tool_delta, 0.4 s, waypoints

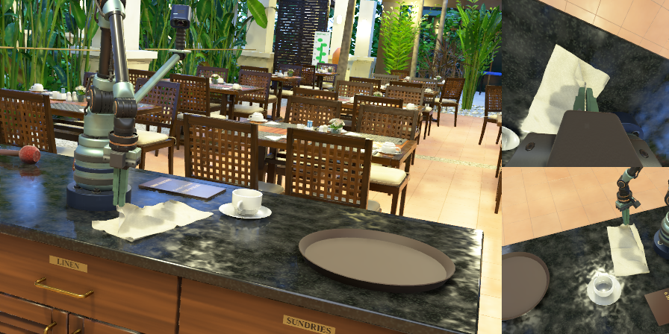R -288 419 1405, -5 99 10, -99 -6 13, 2. Camera 492, 2 21 98, 100 -8 0

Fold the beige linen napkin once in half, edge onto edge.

R511526525500497534502
